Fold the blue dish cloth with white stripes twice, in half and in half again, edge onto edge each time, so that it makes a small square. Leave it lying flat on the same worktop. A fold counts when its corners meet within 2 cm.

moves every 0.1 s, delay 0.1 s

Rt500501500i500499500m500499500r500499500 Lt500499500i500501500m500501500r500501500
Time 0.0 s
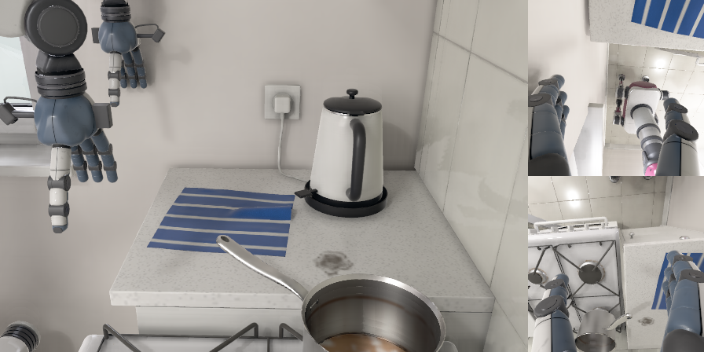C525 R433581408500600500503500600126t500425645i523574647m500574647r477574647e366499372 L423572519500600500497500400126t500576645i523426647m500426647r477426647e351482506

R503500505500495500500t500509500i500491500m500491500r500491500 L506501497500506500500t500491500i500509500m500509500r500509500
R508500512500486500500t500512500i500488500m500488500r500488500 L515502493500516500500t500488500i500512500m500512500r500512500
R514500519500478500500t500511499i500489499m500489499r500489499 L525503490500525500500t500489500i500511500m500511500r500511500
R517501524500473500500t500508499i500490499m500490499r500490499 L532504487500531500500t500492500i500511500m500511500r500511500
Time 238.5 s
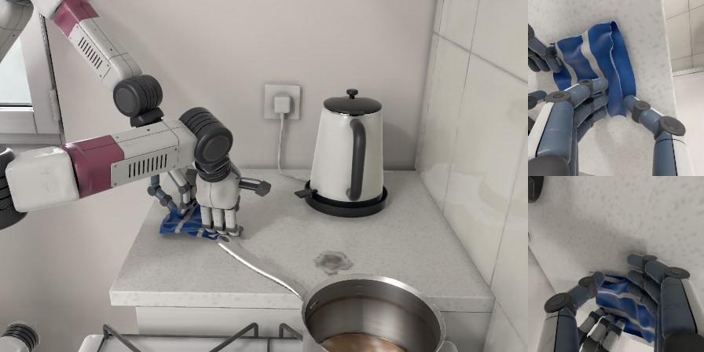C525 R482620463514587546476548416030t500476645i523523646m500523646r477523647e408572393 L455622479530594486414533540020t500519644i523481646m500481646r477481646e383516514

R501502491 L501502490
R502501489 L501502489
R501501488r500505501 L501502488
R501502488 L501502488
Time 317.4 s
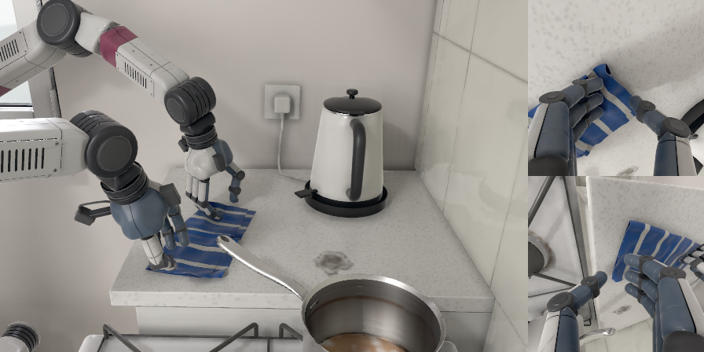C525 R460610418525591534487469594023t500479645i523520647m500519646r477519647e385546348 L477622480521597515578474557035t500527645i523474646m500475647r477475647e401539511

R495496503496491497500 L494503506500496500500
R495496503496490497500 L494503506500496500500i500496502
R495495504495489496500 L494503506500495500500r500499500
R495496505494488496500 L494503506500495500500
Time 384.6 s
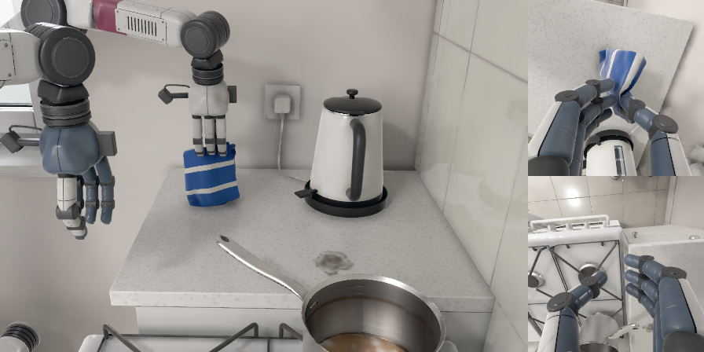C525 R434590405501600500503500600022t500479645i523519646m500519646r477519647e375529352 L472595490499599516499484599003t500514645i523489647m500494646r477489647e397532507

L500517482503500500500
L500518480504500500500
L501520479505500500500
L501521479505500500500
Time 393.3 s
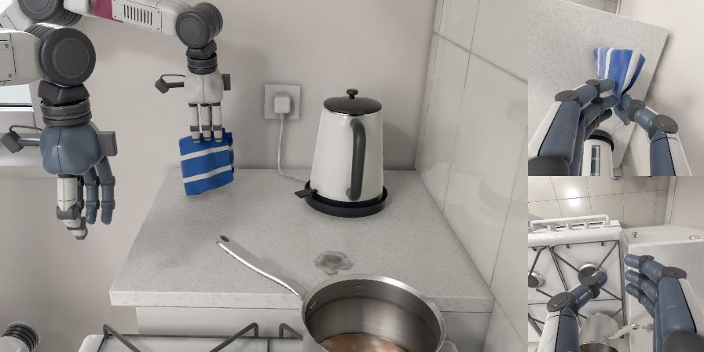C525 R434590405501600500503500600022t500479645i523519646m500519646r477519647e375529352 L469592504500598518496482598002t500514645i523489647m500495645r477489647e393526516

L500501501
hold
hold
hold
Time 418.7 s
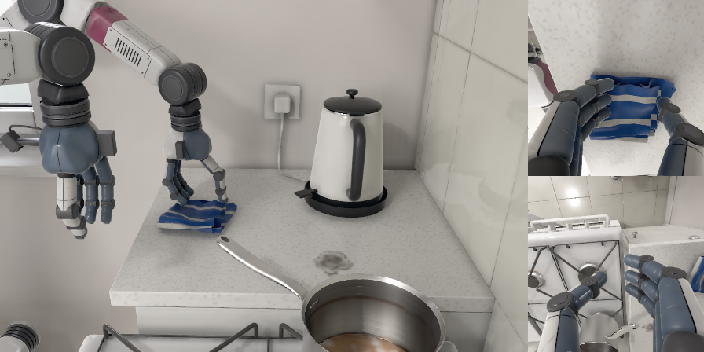C525 R434589405501600500503500600022t500479645i523519646m500519646r477519647e375528352 L461619485502600500598498481062t500566645i523488646m500486647r477487647e394527513

L500491500e498498508
L500492500e500500509
L500496500e500500504
L500499500
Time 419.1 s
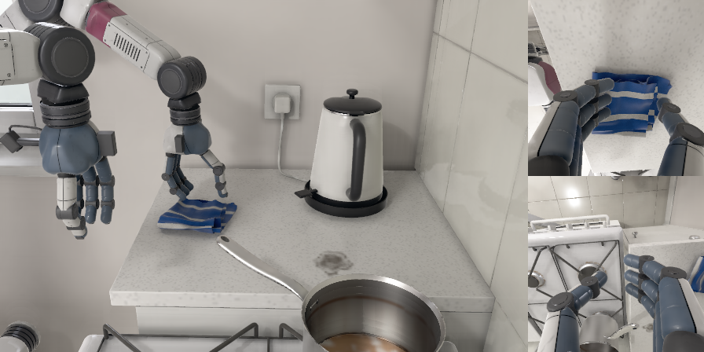C525 R434589405501600500503500600022t500479645i523519646m500519646r477519647e375528352 L461616485502600500598498481062t500566645i523488646m500486647r477487647e393526515

hold
hold
L501499499500497500500t500489500i500494500m500496499r500495499
L502498498500493501500t500478500e502503501
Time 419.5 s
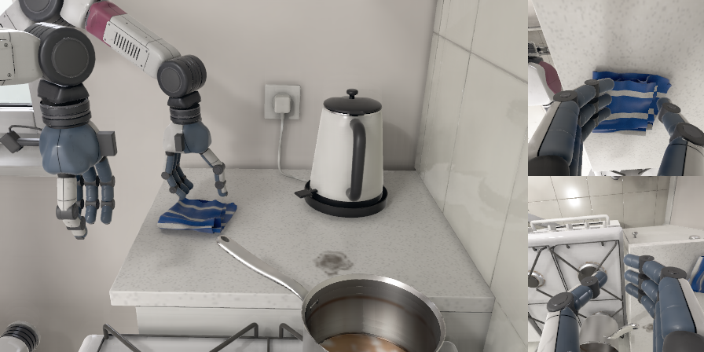C525 R434590405501600500503500600022t500479645i523519646m500519646r477519647e375528352 L461615484502600500598498481062t500566645i523488646m500486647r477487647e393526515

L503496497500491501500t500479500e504505503
L504496496500489501500t500483499m500498500
L505496495500486500500t500487499
L505496495500485500500t500488500
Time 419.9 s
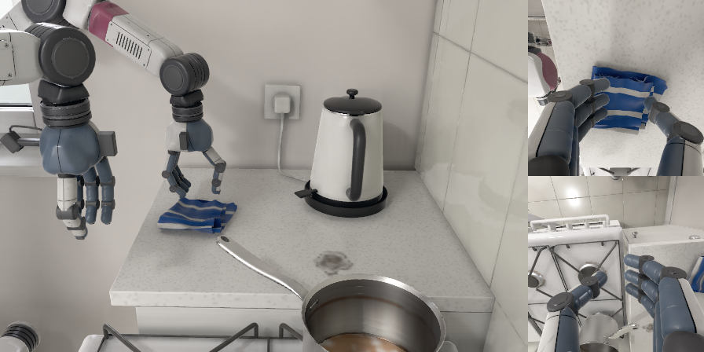C525 R434590406501600500503500600022t500479645i523519646m500519646r477519647e375528352 L462614483501600500600499494045t500546645i523483646m500483647r477482646e394528515

L505496494500484501500t500488500
L505497494500484501500t500488500
L505498494500484501500t500488500
L505498494500484500500t500488500
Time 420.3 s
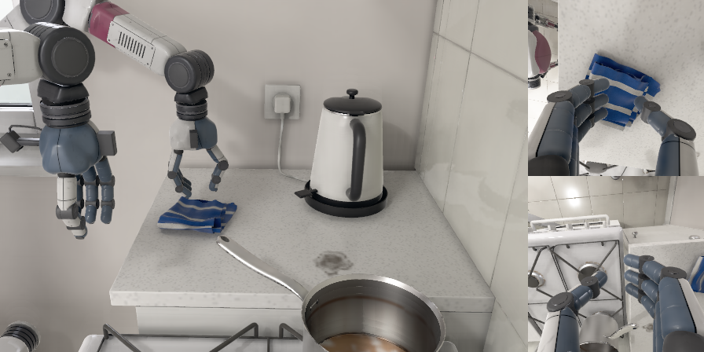C525 R434590405501600500503500600022t500479645i523519646m500519646r477519647e375528352 L464612481500600500599500517032t500533645i523482646m500482647r477482646e395529511

L505499493500484500500t500498500i500501500m500501500r500502500
L505500493500484500500t500491497i500506499m500506498r500506499
L505501493500483500500t500497500i500499500m500500499r500499500
L505501492500482500500t500490497i500503499m500503499r500502499
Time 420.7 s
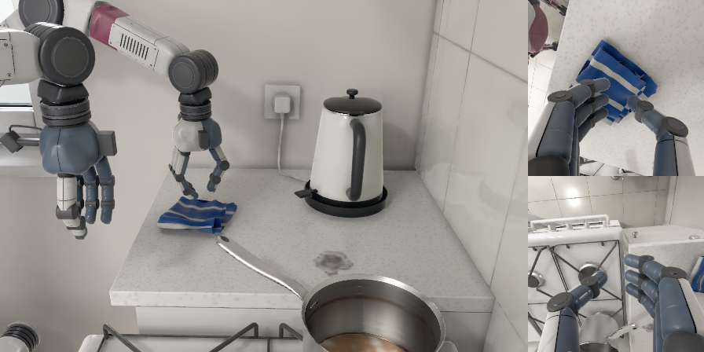C525 R434590405501600500503500600022t500479645i523519646m500519646r477519647e375528352 L467611478500600500592500540022t500524644i523484646m500484646r477484646e396531507

L504500491500482500500t500500501i500497501m500496501r500497501
L505500491500482500500t500498500i500501500m500500501r500501500
L505500491500482500500t500502502i500497501m500497501r500498501
L505501491500481500500t500501501
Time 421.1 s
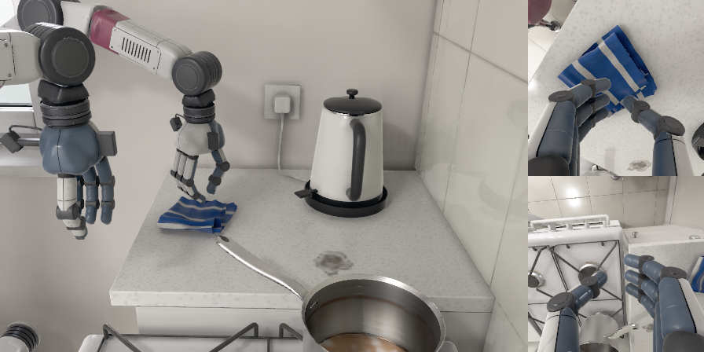C525 R434590405501600500503500600022t500479645i523519646m500519646r477519647e375528352 L468611475500600500580500560017t500519644i523484646m500484646r477483646e397533502

L505501492500482500500
L505501492500482500500i500499500
L504501493500483499500
L504501493500484500500
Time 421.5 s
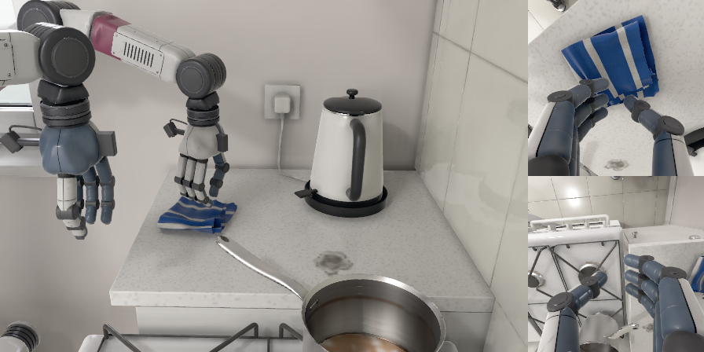C525 R434590405501600500503500600022t500479645i523519646m500519646r477519647e375528352 L471612471499600500558500581020t500520645i523482647m500482647r477482647e398537498

L504501494500484500500
L504503495500483500500
L504504495500483500500
L504504495500483500500
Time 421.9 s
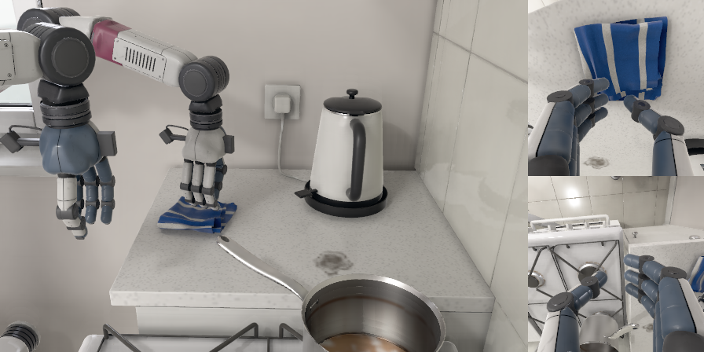C525 R434590405501600500503500600022t500479645i523519646m500519646r477519647e375528352 L472613468500600500536500593020t500520645i523482647m500482647r477482647e399540495

L504505495500484500500
L503505496500486500500
L502503498500489500500
L502502499500493500500
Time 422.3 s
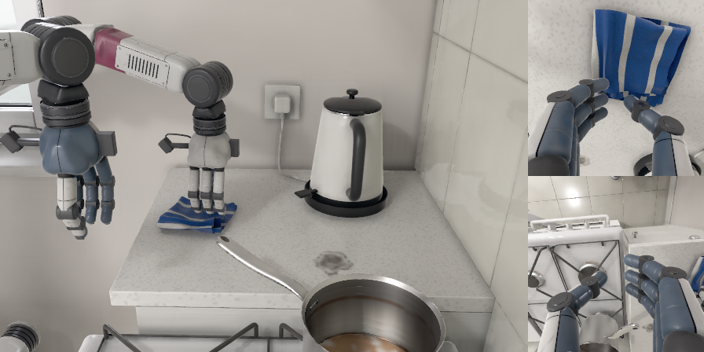C525 R434590405501600500503500600022t500479645i523519646m500519646r477519647e375528352 L474614466499600500513500599020t500520645i523482647m500482647r477482647e400543492

hold
L500501499
L500500499500500499500
hold
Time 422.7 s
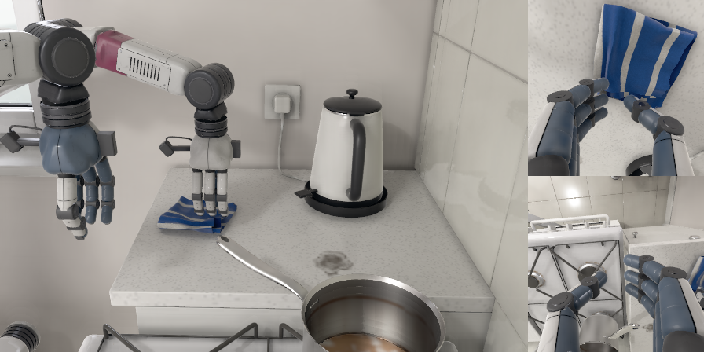C525 R434590405501600500503500600022t500479645i523519646m500519646r477519647e375528352 L474615466499600500507500600020t500520645i523482647m500482647r477482647e400544492

hold
L500503500499498500500
L500506500498497500500
L500508500497495500500
